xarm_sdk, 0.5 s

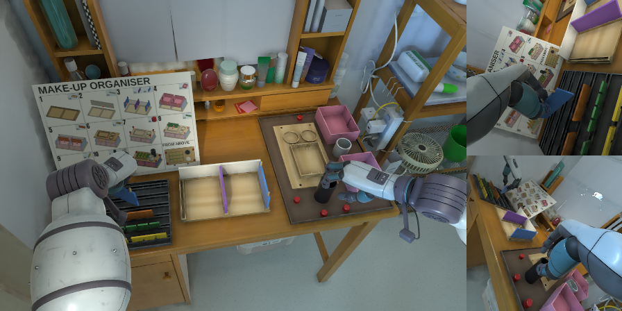R 526 -11 875, 39 7 -92, 79 48 38, 30, tips 21 32 153, 30 83 155, 6 83 154. L 757 525 865, 29 26 -92, -67 74 0, 1, tips 21 -45 153, 30 -67 155, 5 -68 154. Base. Camera 223 442 1605, 55 -26 -79, -39 -92 4
right.set_servo_cartesian([525.8, -11.0, 875.0, 157.6, 7.3, 117.9])
right.set_gripper_position(214)
right.move_thumb(21.4, 32.3, 153.4)
right.move_index(29.6, 82.8, 154.7)
right.move_middle(6.0, 82.7, 154.2)
left.set_servo_cartesian([757.4, 525.2, 864.7, -179.7, 23.0, -137.6])
left.set_gripper_position(10)
left.move_thumb(21.3, -45.3, 153.0)
left.move_index(30.0, -66.8, 154.6)
left.move_middle(5.3, -67.5, 154.1)
base.move(0.0, 0.0, 0.0)

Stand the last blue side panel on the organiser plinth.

right.set_servo_cartesian([525.8, -10.9, 875.0, 157.7, 7.3, 117.9])
right.move_thumb(21.1, 31.8, 153.0)
right.move_index(29.6, 83.0, 154.7)
right.move_middle(6.0, 83.0, 154.0)
left.set_servo_cartesian([736.3, 470.0, 871.5, -179.9, 22.9, -158.6])
left.set_gripper_position(0)
left.move_thumb(22.3, -55.3, 150.0)
left.move_index(29.6, -59.2, 151.8)
left.move_middle(5.6, -63.5, 152.3)
base.move(0.0, 0.1, 0.0)
